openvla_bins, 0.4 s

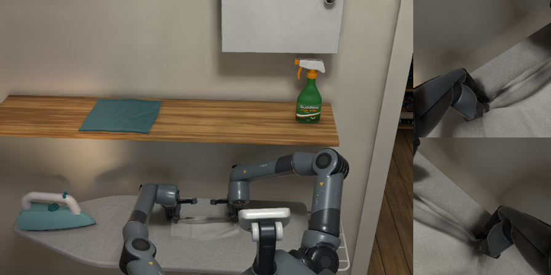R 99 296 1947, 2 83 55, 2 -55 83, 0, tips 16 31 123, 23 44 123, 6 44 123, -13 47 121. L -116 302 1947, 4 84 54, 8 53 -84, 0, tips 16 -30 123, 23 -45 123, 6 -46 123, -13 -48 121. Camera 2200, -2 -84 -54

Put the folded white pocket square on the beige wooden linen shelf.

124 110 111 130 128 128 0 128 128 128 128 128 128 128 128 128 128 128 128 129 110 111 130 127 129 0 128 128 128 128 128 128 128 128 128 128 128 128
